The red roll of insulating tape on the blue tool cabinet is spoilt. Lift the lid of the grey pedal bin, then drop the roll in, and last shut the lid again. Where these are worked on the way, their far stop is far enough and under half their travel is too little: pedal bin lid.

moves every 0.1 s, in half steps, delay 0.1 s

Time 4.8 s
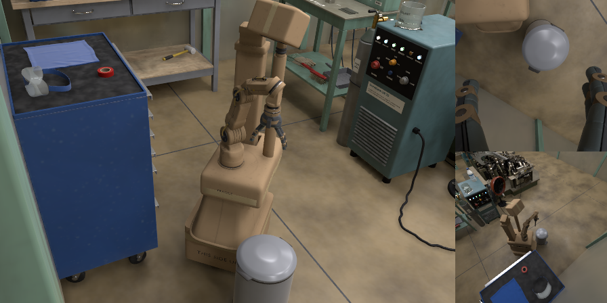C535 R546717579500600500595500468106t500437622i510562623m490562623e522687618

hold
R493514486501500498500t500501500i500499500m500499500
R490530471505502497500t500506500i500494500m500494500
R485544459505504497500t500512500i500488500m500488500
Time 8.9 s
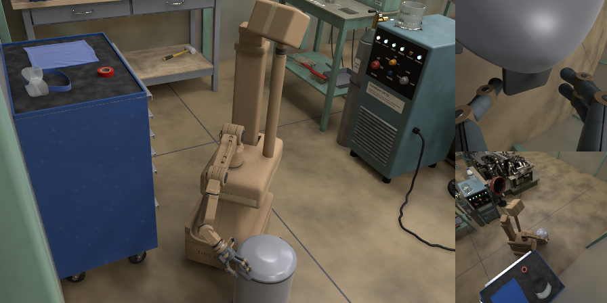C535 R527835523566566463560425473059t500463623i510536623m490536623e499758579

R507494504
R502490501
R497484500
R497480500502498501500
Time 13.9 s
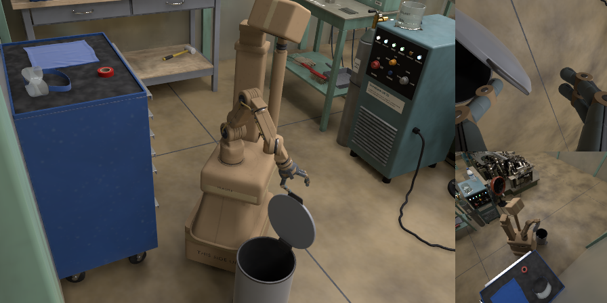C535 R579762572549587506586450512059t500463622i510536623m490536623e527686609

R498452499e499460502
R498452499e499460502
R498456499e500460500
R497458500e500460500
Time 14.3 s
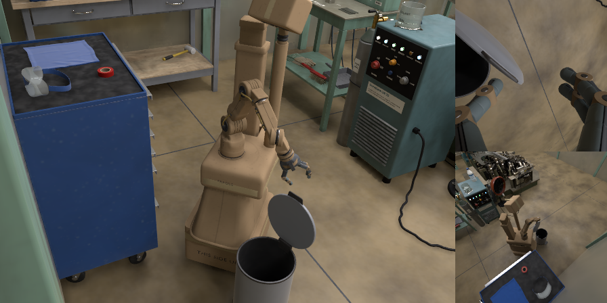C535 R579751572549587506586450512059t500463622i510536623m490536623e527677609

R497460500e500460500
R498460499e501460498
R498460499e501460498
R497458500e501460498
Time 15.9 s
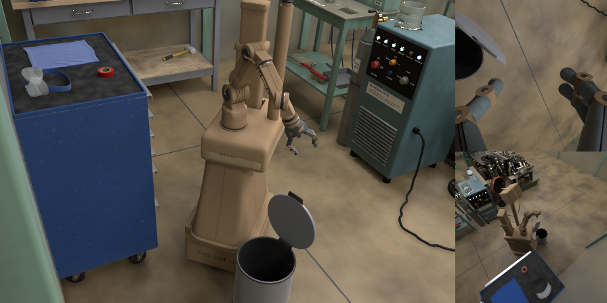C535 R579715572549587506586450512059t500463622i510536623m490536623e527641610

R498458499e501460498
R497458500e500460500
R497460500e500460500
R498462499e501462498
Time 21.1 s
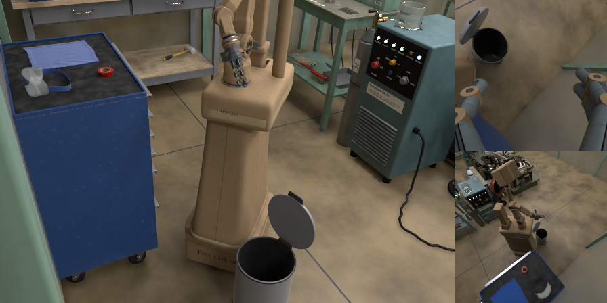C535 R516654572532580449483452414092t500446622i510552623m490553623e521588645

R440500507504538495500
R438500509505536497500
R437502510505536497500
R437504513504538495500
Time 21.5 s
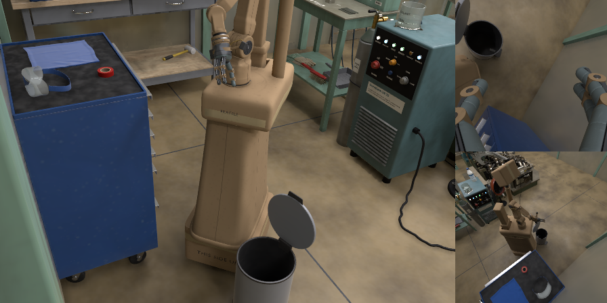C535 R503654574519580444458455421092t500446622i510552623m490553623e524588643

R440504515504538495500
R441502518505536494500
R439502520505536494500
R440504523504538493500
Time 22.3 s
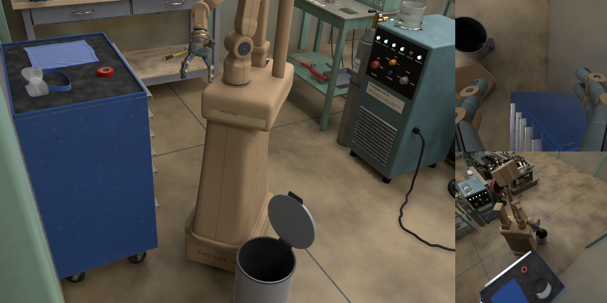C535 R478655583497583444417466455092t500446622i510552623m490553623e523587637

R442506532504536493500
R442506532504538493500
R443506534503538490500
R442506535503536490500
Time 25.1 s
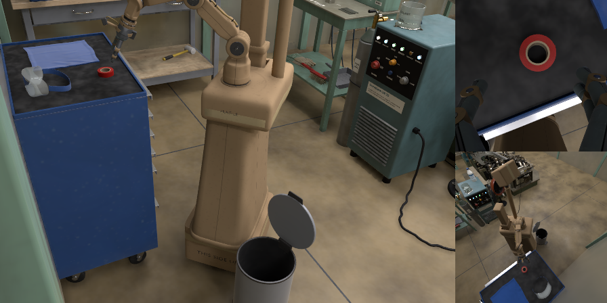C535 R395661643454589499492497600092t500446622i510552623m490553623e473604637

R492500501497532503500
R496500499497526503500
R500500497499518502500
R501500496500512500500
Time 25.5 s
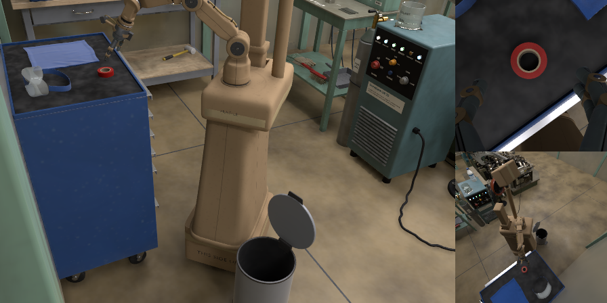C535 R392661644453588508516499599092t500446622i510552623m490553623e472605635

R500500497500506500500
hold
hold
R494514498
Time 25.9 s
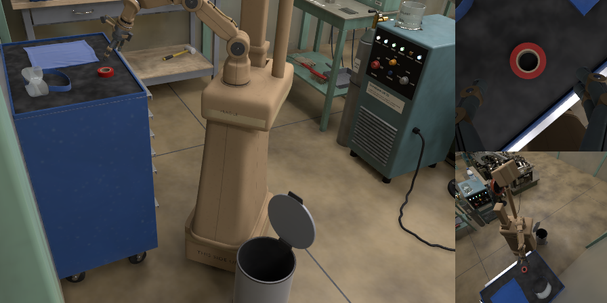C535 R393661644453588510521500598092t500446622i510552623m490553623e472605635

R488530498
R484542494
R481550492
R478550495
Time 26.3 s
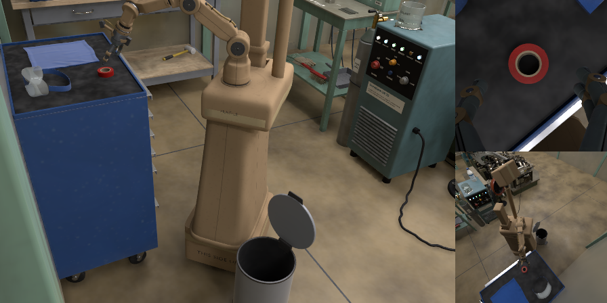C535 R390667644454588510521500598092t500446622i510552623m490553623e469608635

R478546498
R482536500
R484526500
R490518500
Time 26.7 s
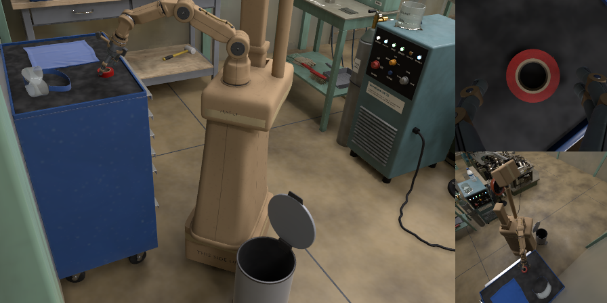C535 R386677643454588510521500598092t500446622i510552623m490553623e464615635

R493512499
hold
hold
hold
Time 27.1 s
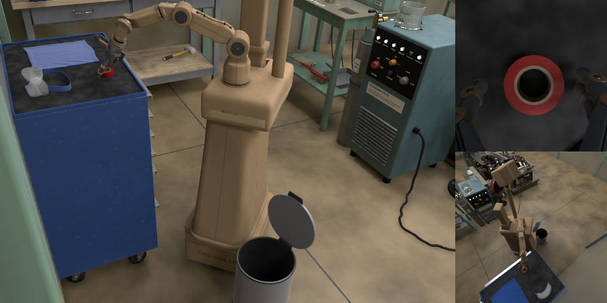C535 R384680644453588510521500598092t500446622i510552623m490553623e462618635

hold
hold
R503500497
hold
R500500497
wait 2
Rt500505500i500497500m500497500
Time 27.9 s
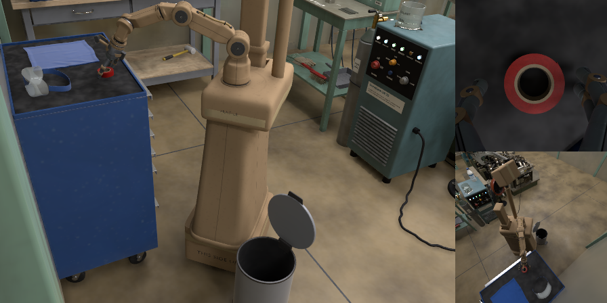C535 R384680643453588510521500598092t500446622i510552623m490553623e463618635

Rt500510500i500492500m500492500
Rt500513500i500488500m500488500
Ri500488500m500488500
Ri500488500m500488500
Rt500504500i500488500m500488500
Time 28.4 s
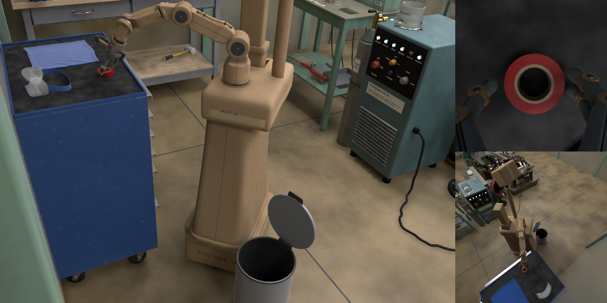C535 R384680643453588510521500598069t500458622i510541623m490542623e463618635

Rt500505500i500489500m500488500
Rt500507500i500495500m500495500
Rt500498500i500499500m500499500
Rt500504500i500496499m500496499
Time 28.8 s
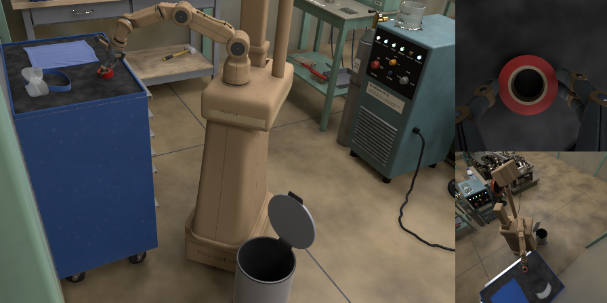C535 R384680643453588510521500598057t500461622i510531623m490532623e463618635

Rt500511499i500490498m500490498
Rt500516499i500488498m500488498
hold
R500498497t500518498i500487498m500486498
R501488498i500486498
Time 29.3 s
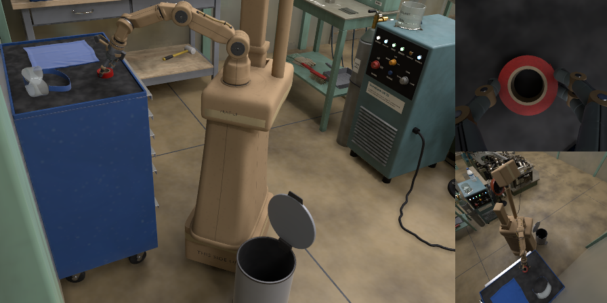C535 R384680643453588510521500598054t500462622i510530623m490530623e463618635

R504476498
R508464496
R509458495501498498500
R505466497504486498500
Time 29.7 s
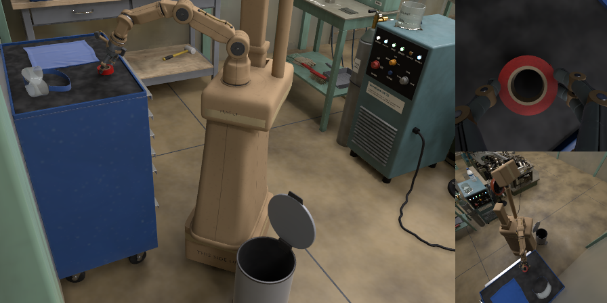C535 R385675643453588510521500598054t500462622i510529623m490530623e464615635

R501478498507476501500
R503484497510470500500
R507486495511466499500
R510488491511464499500
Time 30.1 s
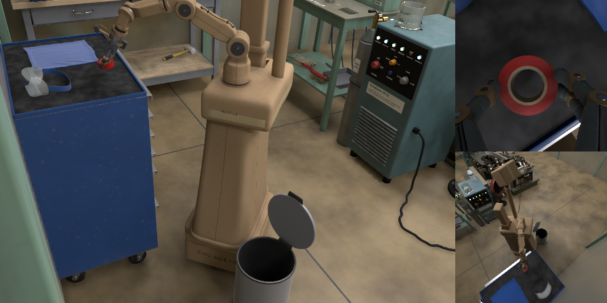C535 R386669643452587507505495600054t500462622i510529623m490530623e466612635

R511488486511464499500
R513488482511464496500
R515490479511464496500
R519494477510464498500
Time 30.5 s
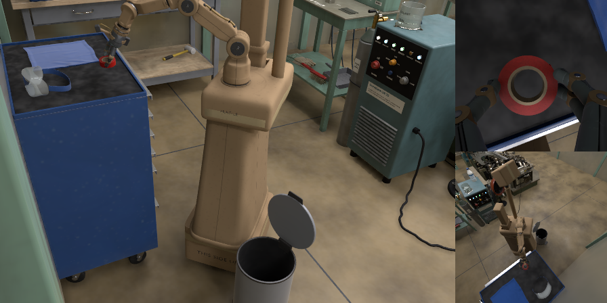C535 R389666640452588502478486596054t500462622i510529623m490530623e469609635

R522494474510464498500
R524494471508466496500
R526496469508466496500
R527498468508464496500
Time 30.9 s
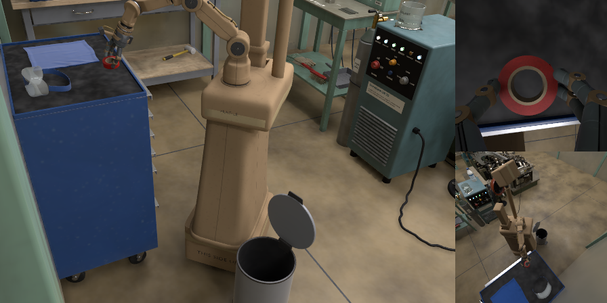C535 R394665635454589495452480585054t500462622i510529623m490530623e472604634

R529500465508462496500
R531500463508464496500
R532500462508464496500
R533500460508464496500
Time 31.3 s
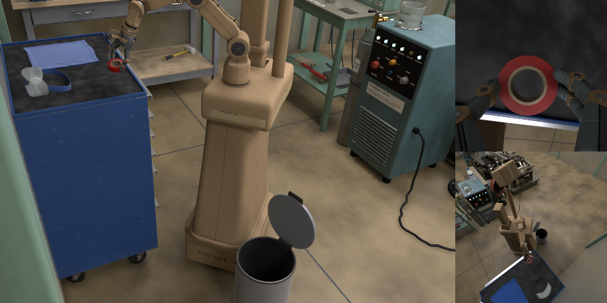C535 R400665627458590489430475567054t500462622i510529623m490530623e476601633

R536500460507464498500
R537502458505464497500
R537502458505464497500
R539504457507462498500
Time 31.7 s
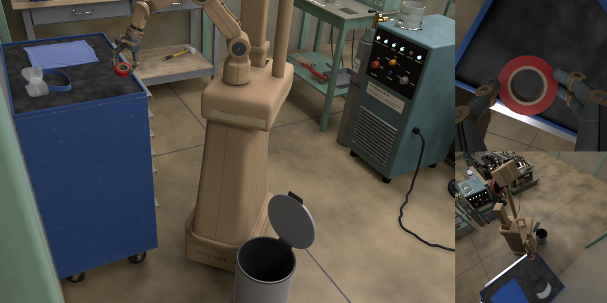C535 R409665618463591483414473544054t500462622i510529623m490530623e480597630

R540506455507462498500
R540506455505464497500
R541504456504464498500
R544504456504462498500
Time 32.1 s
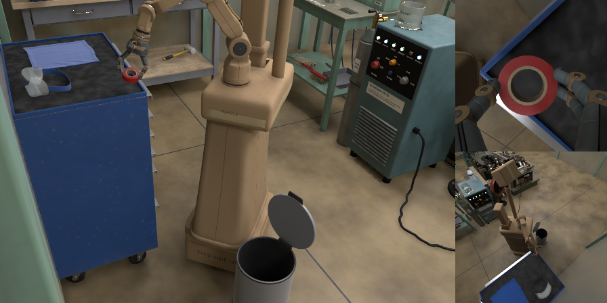C535 R418666609469593479405472516054t500462622i510529623m490530623e484595628

R544506456504462498500
R544508456504464498500
R544508456504464498500
R546508457504462498500
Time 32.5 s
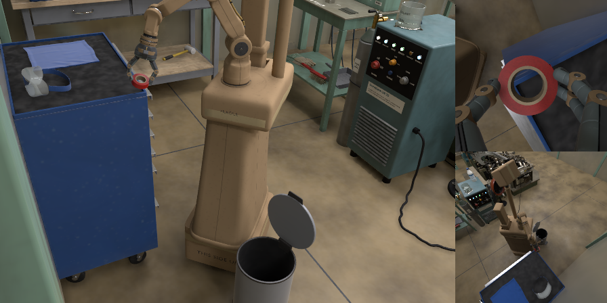C535 R428667599476594474405473487054t500462622i510529623m490530623e488593626

R546508460504462498500
R546510460504462498500
R548510462503464497500
R549510463501464498500
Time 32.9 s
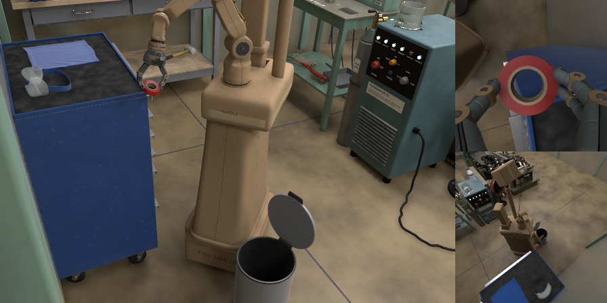C535 R439669590485595472412474459054t500462622i510529623m490530623e492591623

R549510463503462500500
R546510463504462498500
R548512464503464497500
R548512467501464498500
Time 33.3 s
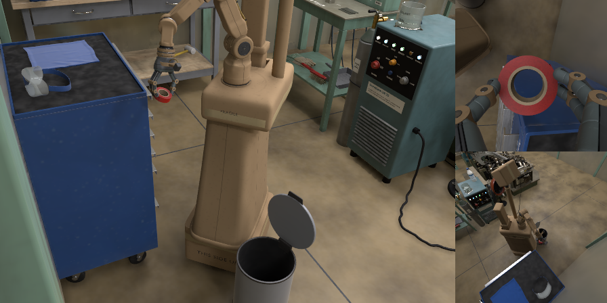C535 R450671582493596472428476435054t500462622i510529623m490530623e494591621

R548512467503462500500
R548512470504462498500
R548512470503464497500
R547514471501464498500
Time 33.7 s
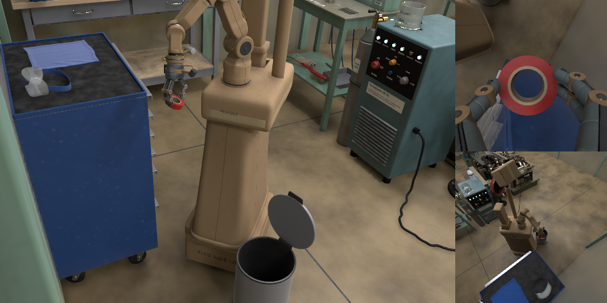C535 R462674575501597474449478417054t500462622i510529623m490530623e496591618

R546516473501462498500
R547516474503462500500
R548516477503462500500
R549516478501464498500
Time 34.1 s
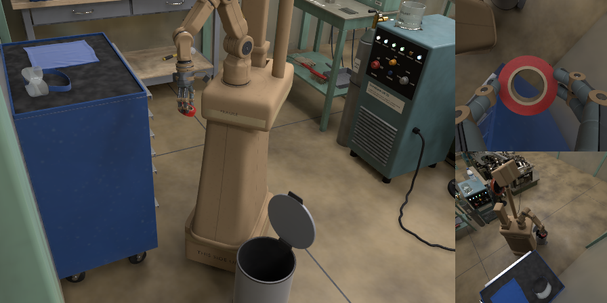C535 R473677569508597477475480405054t500462622i510529623m490530623e498592614

R548516477503464497500
R546516479504462498500
R546518479503462500500
R546520479500464500500
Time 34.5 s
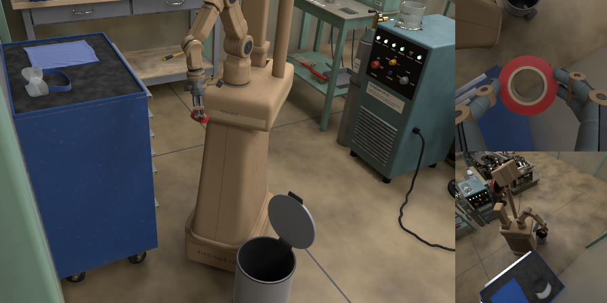C535 R484681565514598483503483402054t500462622i510529623m490530623e499593609

R545520480501464498500
R542520480503464500500
R542522480502464501500
R543524479500462500500
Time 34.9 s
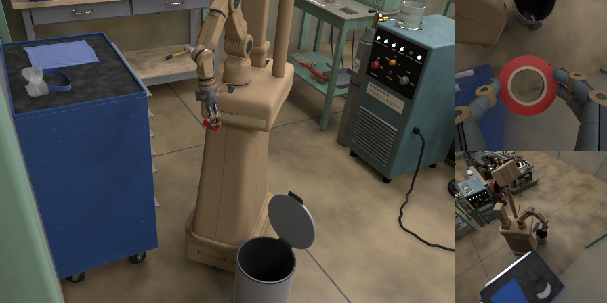C535 R495686560517598490531485406053t500462622i510529623m490530623e501596603

R545526480500462500500
R544526482502464501500
R544528482502464501500
R542530480500464500500
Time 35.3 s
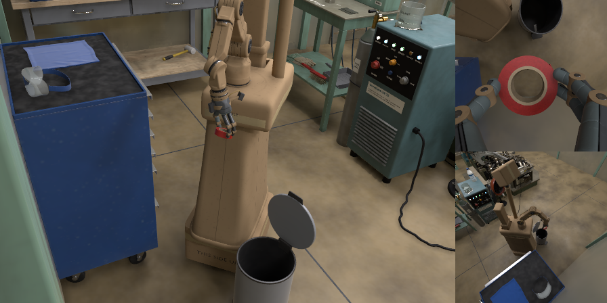C535 R506692556518598496557487419053t500462622i510529623m490530623e505600596

R542532480499462502500
R545534480500462503500
R546536479499464504500
R546540479497464503500
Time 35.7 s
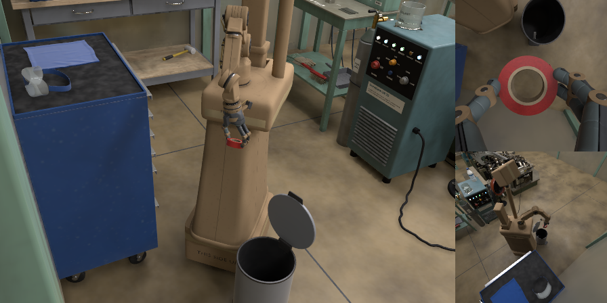C535 R516699552516599502578489438053t500462622i510529623m490530623e510606589

R546542479497464503500
R548544480497464503500
R549546481495464503500
R552550481495464503500
